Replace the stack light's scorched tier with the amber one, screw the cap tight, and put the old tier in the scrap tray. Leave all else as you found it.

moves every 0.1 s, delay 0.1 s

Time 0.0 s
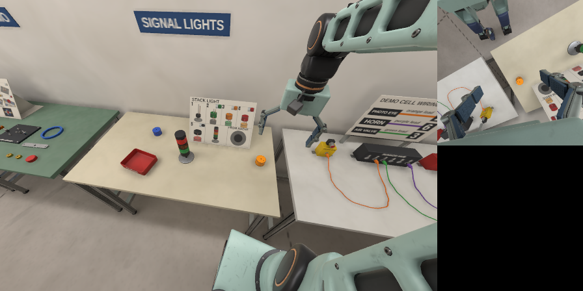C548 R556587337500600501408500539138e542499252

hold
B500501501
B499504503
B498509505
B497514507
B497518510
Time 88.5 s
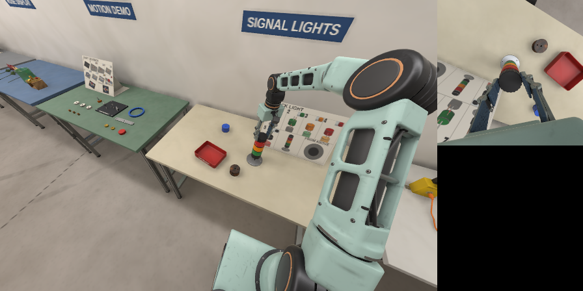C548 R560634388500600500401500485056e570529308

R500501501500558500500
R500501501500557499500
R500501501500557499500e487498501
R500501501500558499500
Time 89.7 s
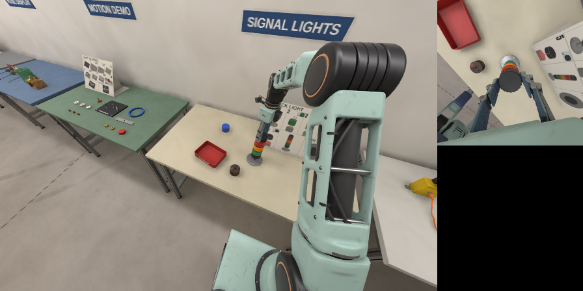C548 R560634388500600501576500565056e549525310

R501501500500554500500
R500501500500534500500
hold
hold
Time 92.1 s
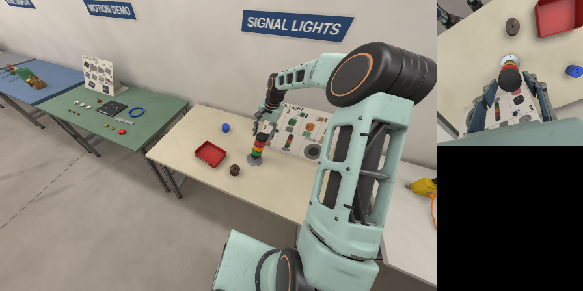C548 R560634388500600501415500552069e562526309

R501501500500443500500
R500501500500443500500
R500500500500443500500
R500500500500442500500
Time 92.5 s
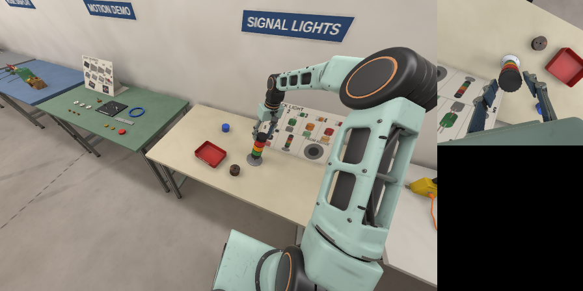C548 R560634388500600501405500470069e570529308

R500500499499442500500e518509500
R500500500500443500500
R500500500500443500500
R499500500500442500500
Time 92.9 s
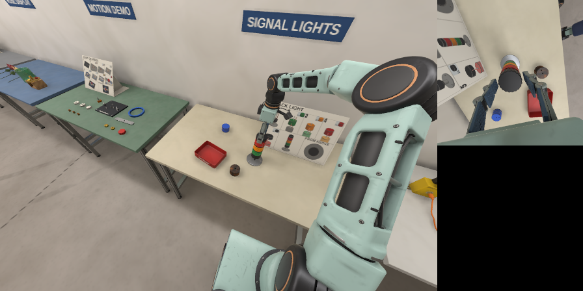C548 R560634388500600501462501408069e577532308

R500500500500442500500
R500500500500443500500e516512500
R500501500500444500500
R500501500500443500500
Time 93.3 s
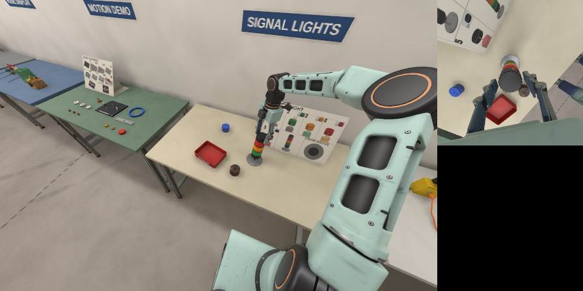C548 R560634388500600501545500411069e583536308

R500500500500442500500
R500500500500442500500
R500500500500442500500e513514501
R500500500500455500500
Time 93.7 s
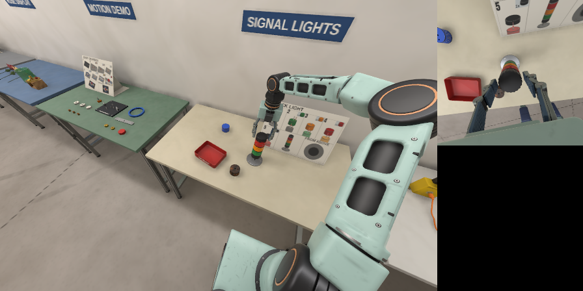C548 R560634388500600501597500476069e588541308

R500500500500479500500
hold
R500500500500500500500
hold
